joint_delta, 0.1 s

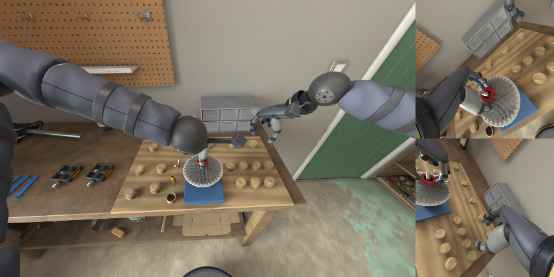R joints 109 58 -95 111 94 -60 15, 522 -179 226, 0 -1 -100, 76 65 0, 47, tips 15 15 124, 24 78 125, 7 78 125, -10 41 66, -21 39 59. L joints 125 22 -114 126 73 -71 106, 444 29 181, 1 1 -100, -100 3 -1, 33, tips 15 -19 124, 24 -67 125, 6 -67 125, -10 -42 56, -22 -42 51. Torso joints 704. Base. Camera 135 2 544, 75 3 -66, 3 -100 0

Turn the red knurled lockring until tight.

R501500500500500499500499t500500500i500500500m500500500r500500500l500500499 L485593491513475657228485t500490498i499506498m500505498r500500500l500500500 B500500500
